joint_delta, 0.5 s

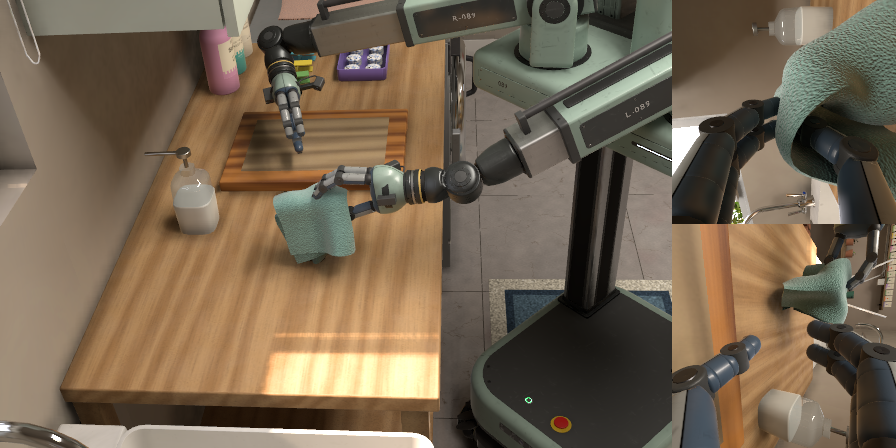R joints 52 78 171 60 -106 -108, 512 -436 109, 43 80 -41, 27 32 91, 40, tips 0 -29 145, 12 28 147, -12 28 147. L joints -26 70 53 121 -24 -131, 618 -208 143, 67 -73 -13, -1 16 -99, 4, tips 0 13 147, 12 -8 148, -12 -8 148. Torso joints 710. Camera 1302 800 1051, -45 -64 -62, -77 63 -9

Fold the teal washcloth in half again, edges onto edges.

R500500500500500500501t500500500i500501500m500500500 L483571481240551549496t500487495i500511496m500510496
